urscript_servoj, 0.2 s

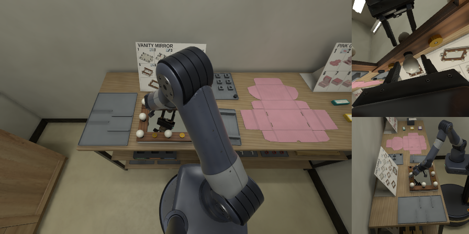R joints -49 49 90 -66 39 118, 498 307 872, 63 -15 -76, 26 96 3, 57. Torso joints 504. Base. Camera 9 169 1515, 52 10 -85, 20 -98 0
servoj([-0.8544, 0.8612, 1.5791, -1.1484, 0.6851, 2.0567])
rq_move(122)
set_torso([0.504])
set_base([0.000, 0.000, 0.0000])

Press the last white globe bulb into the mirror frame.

servoj([-0.8535, 0.8595, 1.5797, -1.1455, 0.6841, 2.0533])
rq_move(120)
set_base([0.000, 0.000, -0.0002])
